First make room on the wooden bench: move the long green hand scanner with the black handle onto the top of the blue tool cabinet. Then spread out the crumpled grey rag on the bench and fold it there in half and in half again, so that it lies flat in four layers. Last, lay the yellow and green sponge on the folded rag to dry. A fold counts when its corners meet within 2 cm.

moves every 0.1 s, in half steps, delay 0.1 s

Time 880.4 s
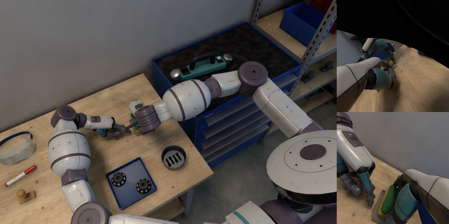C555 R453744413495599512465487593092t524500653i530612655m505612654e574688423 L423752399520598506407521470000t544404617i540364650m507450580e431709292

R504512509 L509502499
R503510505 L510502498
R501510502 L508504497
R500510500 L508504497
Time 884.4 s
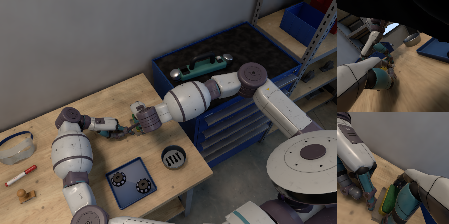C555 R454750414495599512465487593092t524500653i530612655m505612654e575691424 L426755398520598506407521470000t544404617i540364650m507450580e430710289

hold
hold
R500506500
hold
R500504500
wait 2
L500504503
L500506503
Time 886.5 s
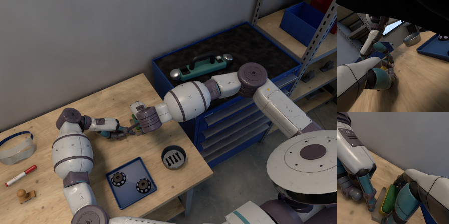C555 R454750414495599512465487593092t524500653i530612655m505612654e575691424 L427756398520598506407521470000t544404617i540363649m507450580e430711289

R498506501 Li499502500
Li500502501
R500504500 L500504500
L502504499i500502501
R500506500
L502502499
L502504499
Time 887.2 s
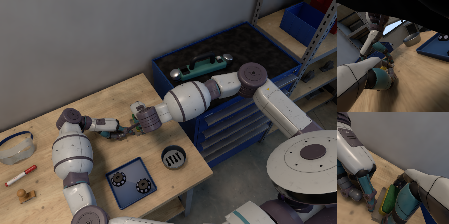C555 R454750414495599512465487593092t524500653i530612655m505612654e575691424 L427756398521598507407522470000t544404617i540364649m507450580e430711289

L502504499
L502504499
L502504499i501502501
L502502499
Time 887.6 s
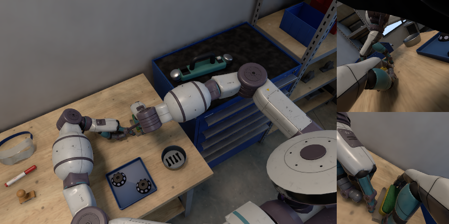C555 R454750414495599512465487593092t524500653i530612655m505612654e575692424 L427757398521598507407522470000t544404617i539364649m507450580e430711288

L502504499
hold
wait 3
L500504497
Li501501501
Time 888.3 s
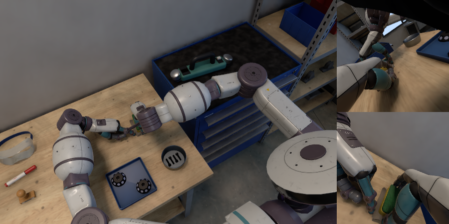C555 R454750414495599512465487593092t524500653i530612655m505612654e575692424 L428756397521598507407522470000t544404617i540364650m507450580e430711288

L500504497
hold
L500504497i501500500
Li501501500
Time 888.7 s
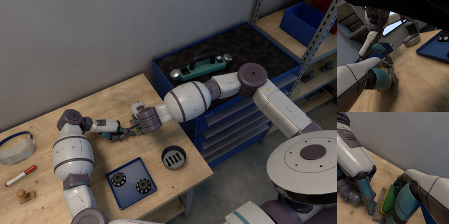C555 R454750414495599512465487593092t524500653i530612655m505612654e575692424 L428756397520598507407522470000t544404617i540364650m507450580e430711287

L500504497
L502504496i501500500
Li501501500
hold
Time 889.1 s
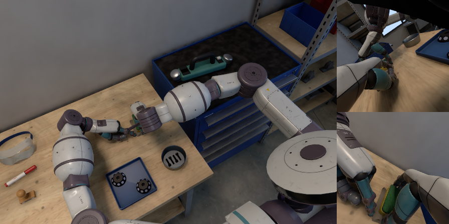C555 R454750414495599512465487593092t524500653i530612655m505612654e575692424 L429757396520598507407521470000t544404617i541363650m507450580e430711286

hold
Li500502500
hold
Li500503501
hold
L498500501500500500500
hold
L500500500i499503501
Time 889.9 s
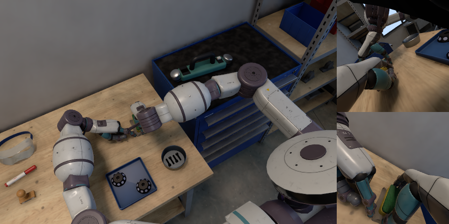C555 R454750414495599512465487593092t524500653i530612655m505612654e575692424 L428756396521598507407522470000t544404617i541364649m507450580e430711286

L500496500i499502501
L497494500
L490492500
L486490500i500498500
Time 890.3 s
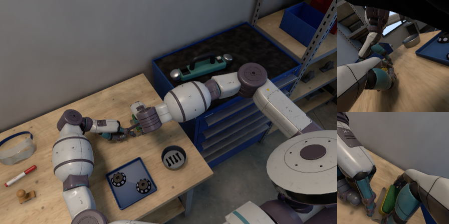C555 R454750414495599512465487593092t524500653i530612655m505612654e575692424 L428756396520598506407521470000t544404617i540366650m507450580e430710286

L486488500i500498499
L486488500
L490492500
hold
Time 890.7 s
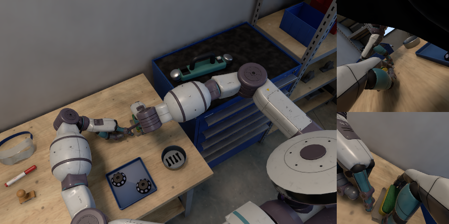C555 R454750414495599512465487593092t524500653i530612655m505612654e575691424 L425753396520598507407521470000t544404617i540364650m507450580e430710288

R498504501
hold
R500506500
R500504500 L497500500
R500500500 L492498499
R500498500 L488496496
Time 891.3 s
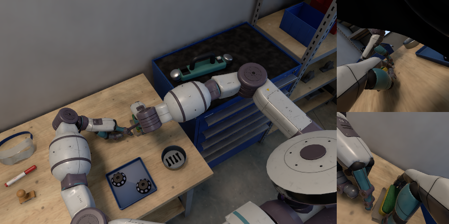C555 R454750414495599512465487593092t524500653i530612655m505612654e575691424 L425753396520598507407521470000t544404617i540364649m507450580e430710288

R500494500 L488494496
R498494501 L489492495
R494496499 L489492495
R492500499 L488494496
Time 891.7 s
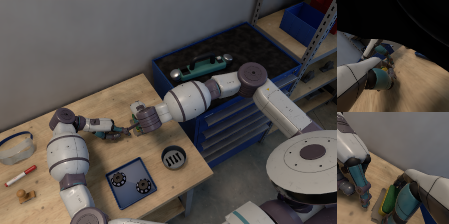C555 R454749415495599512465487593092t524500653i530612655m505612654e574691423 L422751395520598507407521470000t544404617i540364649m507450580e430709288

R490500497 L488494496
R492502499 L490496497
R492500499 L496498498
R492500499
